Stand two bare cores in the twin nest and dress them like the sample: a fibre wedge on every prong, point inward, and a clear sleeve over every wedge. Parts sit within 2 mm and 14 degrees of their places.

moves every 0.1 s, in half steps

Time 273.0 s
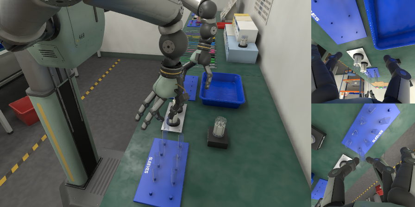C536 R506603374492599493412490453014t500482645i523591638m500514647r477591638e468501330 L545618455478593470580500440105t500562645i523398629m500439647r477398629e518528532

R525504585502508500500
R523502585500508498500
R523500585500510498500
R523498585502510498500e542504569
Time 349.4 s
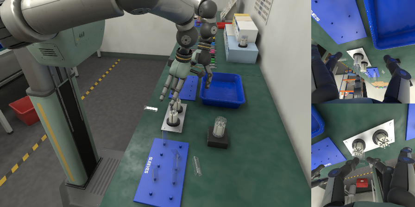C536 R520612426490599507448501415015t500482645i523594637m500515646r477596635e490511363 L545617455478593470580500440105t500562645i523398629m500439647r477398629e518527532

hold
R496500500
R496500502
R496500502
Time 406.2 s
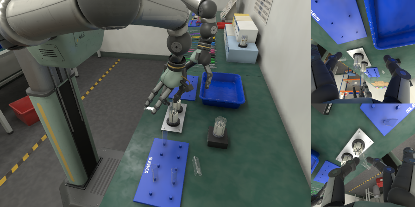C536 R513610405493599509415498447015t500483645i523595635m500515647r477595635e481513340 L545617455478593470580500440105t500562645i523398629m500439647r477398629e518528533

R498502500
hold
hold
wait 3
R498500500500498500500
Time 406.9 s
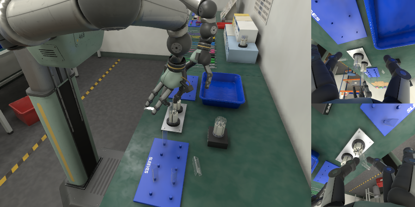C536 R513610405493599509415498447015t500483645i523595635m500515647r477595635e481513340 L545617455478593470580500440105t500562645i523398629m500439647r477398629e518528533

hold
R498502500
hold
R498502498
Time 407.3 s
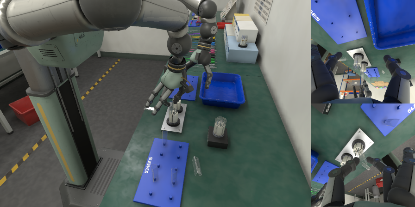C536 R513611405492599508416498446015t500483645i523595635m500515647r477595635e481514340 L545617455478593470580500440105t500562645i523398629m500439647r477398629e518528533

R500502500
hold
R496500502
R494500502
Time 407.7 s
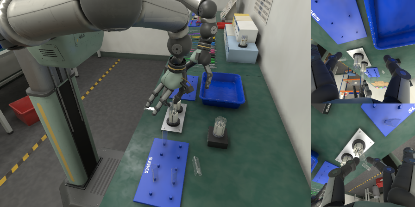C536 R513612406492599508416498446015t500483645i523595635m500515647r477595635e481514341 L545617455478593470580500440105t500562645i523398629m500439647r477398629e518528533

hold
R496500500
hold
R498500502
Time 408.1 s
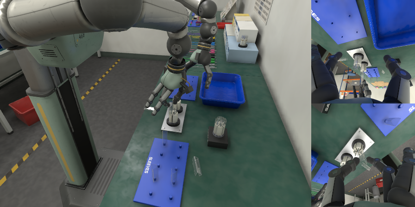C536 R513612406492599508416498446015t500483645i523595635m500515647r477595635e481514341 L545617455478593470580500440105t500562645i523398629m500439647r477398629e518528533

Re502496504
R498500500
hold
R498500496
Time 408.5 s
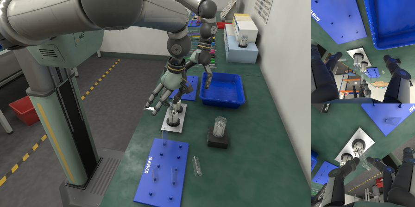C536 R513612406492599508416498446015t500483645i523595635m500515647r477595635e482514341 L545617455478593470580500440105t500562645i523398629m500439647r477398629e518528533

hold
hold
hold
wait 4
R498498502498498500500
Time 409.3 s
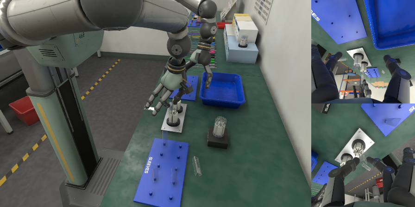C536 R513612406492599508416498446015t500483645i523595635m500515647r477595635e481514341 L545617455478593470580500440105t500562645i523398629m500439647r477398629e518528533

R498500504494498500500
R498500504492498500500
R498500504492498500500
R498500504492500500500
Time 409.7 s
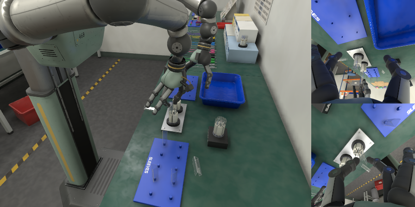C536 R513612407492600503417495445015t500483645i523595635m500515647r477595635e484513345 L545617455478593470580500440105t500562645i523398629m500439647r477398629e518528533

R498500504492500502500
R500500504492500502500
R500500504492500500500
R498502504492500500500e511490528
